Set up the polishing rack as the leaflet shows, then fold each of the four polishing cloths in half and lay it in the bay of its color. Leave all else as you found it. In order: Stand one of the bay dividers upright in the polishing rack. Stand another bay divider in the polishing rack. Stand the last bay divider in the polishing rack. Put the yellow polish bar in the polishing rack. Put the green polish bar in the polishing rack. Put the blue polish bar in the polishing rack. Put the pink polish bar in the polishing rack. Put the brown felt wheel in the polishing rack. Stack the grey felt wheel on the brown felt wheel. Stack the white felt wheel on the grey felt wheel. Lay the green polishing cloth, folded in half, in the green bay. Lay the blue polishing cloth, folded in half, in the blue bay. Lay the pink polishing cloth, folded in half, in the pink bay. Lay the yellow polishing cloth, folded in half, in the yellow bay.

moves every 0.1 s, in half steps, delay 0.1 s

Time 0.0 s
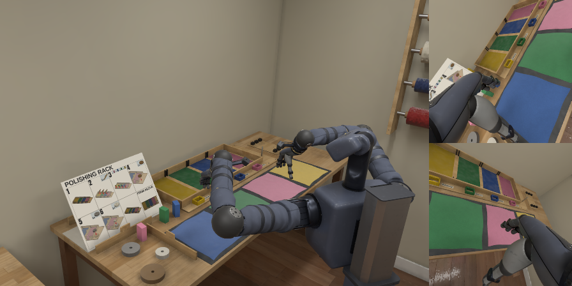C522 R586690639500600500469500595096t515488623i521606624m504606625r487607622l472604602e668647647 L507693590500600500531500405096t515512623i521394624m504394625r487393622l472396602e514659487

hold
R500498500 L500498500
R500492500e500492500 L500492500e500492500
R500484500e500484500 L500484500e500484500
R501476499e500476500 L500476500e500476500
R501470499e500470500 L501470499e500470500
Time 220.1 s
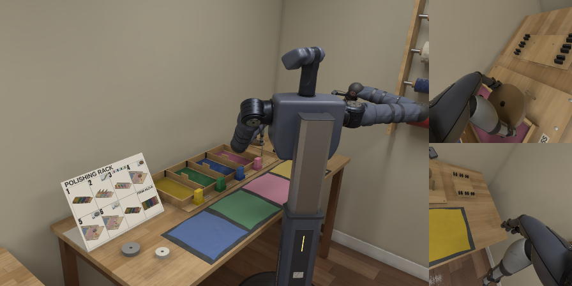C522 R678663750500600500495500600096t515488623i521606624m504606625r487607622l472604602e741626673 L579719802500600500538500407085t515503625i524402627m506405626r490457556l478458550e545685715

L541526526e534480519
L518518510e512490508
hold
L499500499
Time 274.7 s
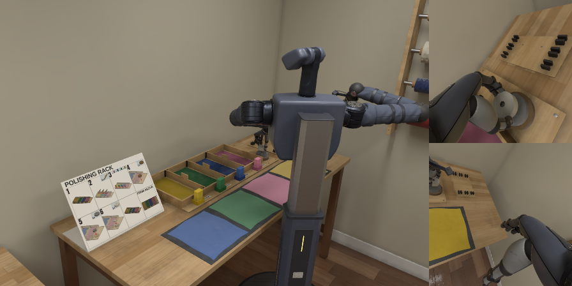C522 R679663749500600500496500600096t515488623i521606624m504606625r487607622l472604602e741626672 L584731809500600500537500407048t515485624i524422626m506422625r490457556l478458551e537660731

L499512499
L499512499
L499510499
L499510499
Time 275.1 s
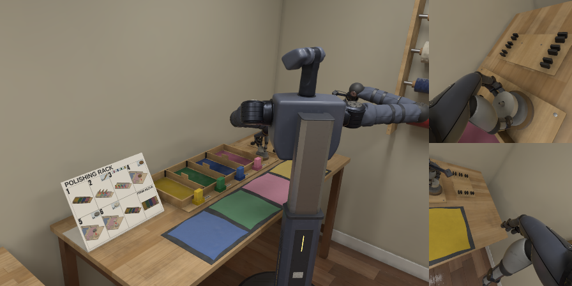C522 R679663749500600500496500600096t515488623i521606624m504606625r487607622l472604602e741626672 L584734808500600500537500407048t515485624i524422626m506422625r490457556l478458551e538661731

L500510500
L500510500
L500510500
hold
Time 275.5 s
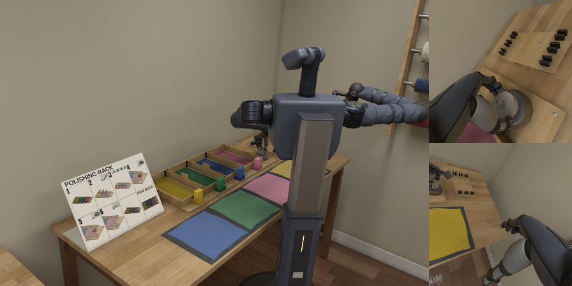C522 R679663749500600500496500600096t515488623i521606624m504606625r487607622l472604602e741626672 L584736808500600500537500407048t515485624i524422626m506422625r490457556l478458551e539662730

hold
hold
Lt501489499i500505499m500505499
Lt500499500i500501500m500501500
Lt500502500i500498500m500498500
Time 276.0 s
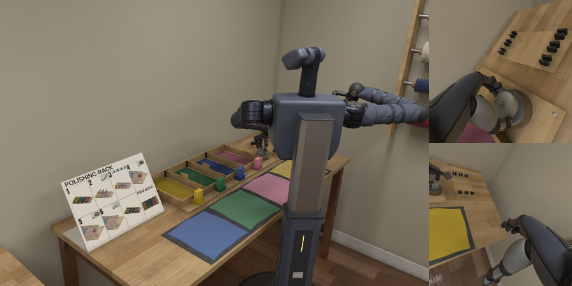C522 R679663749500600500496500600096t515488623i521606624m504606625r487607622l472604602e741626672 L584737808500600500537500407049t516486624i524422625m506422625r490457556l478458551e539662730

Lt500503500i500497500m500497500
Lt500503500i500496500m500496500
Lt500507500i500492500m500493500r500501502l500501501
Lr500503503l500502505
Lt500504500r500502506l500501504
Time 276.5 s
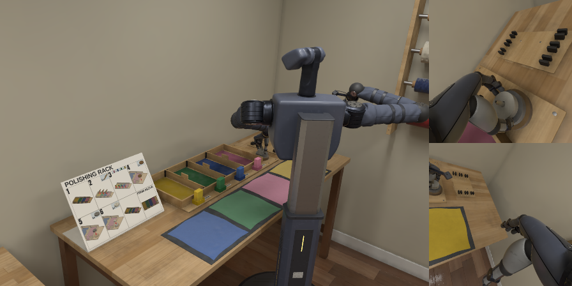C522 R679663749500600500496500600096t515488623i521606624m504606625r487607622l472604602e741626672 L584737808500600500537500407061t515491624i524415626m506416626r490458557l478459551e539662730

Lm500498500r500501504l501502504
Lr500500503l501501504
Lr500500502l501501504
Lr500500502
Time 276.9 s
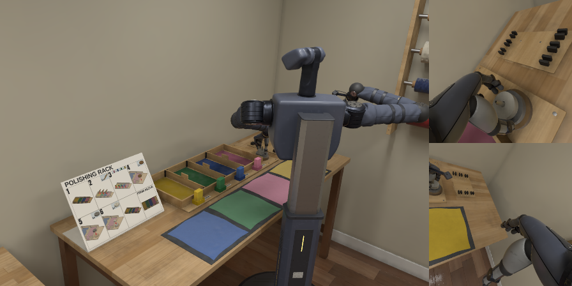C522 R679663749500600500496500600096t515488623i521606624m504606625r487607622l472604602e741626672 L584737808500600500537500407066t515494624i524412626m506413625r490460562l479461556e539662730

Lr500500502
Lr500500502l500500501
Lr500500502
L500490500r500500502
L499470499
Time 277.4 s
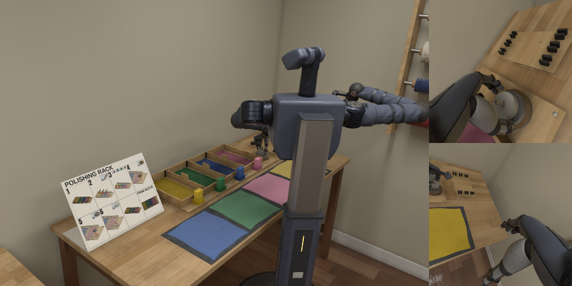C522 R679663749500600500496500600096t515488623i521606624m504606625r487607622l472604602e741626672 L584736808500600500537500407066t515494624i524412626m506413625r490460565l479461559e538662731

L499444499e479468511
L500422497499502501500
L501426487499512501500
L500450470499526499500
